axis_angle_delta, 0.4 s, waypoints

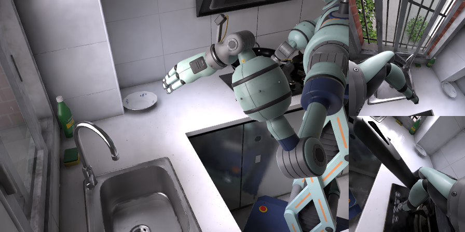R 366 -296 109, 3 -8 -100, 90 43 -1, 62, tips 15 8 125, 21 85 126, 4 86 125, -12 86 122. L 419 474 529, 50 -56 -67, -66 -74 13, 96, tips 15 12 123, 21 -106 124, 4 -106 125, -13 -107 122. Camera 30 1192 939, 43 -71 -56, -88 -47 -9

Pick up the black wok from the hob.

right position: 0.1 -0.2 -0.7; rotation: -0.91 -0.42 0.01 2.0; gripper: 6.3; thumb: 0.0 0.0 0.0; index: 0.0 0.0 0.0; middle: 0.0 0.0 0.0; ring: 0.0 0.0 0.0
left position: 0.0 0.0 0.0; rotation: -0.37 -0.67 -0.64 0.1
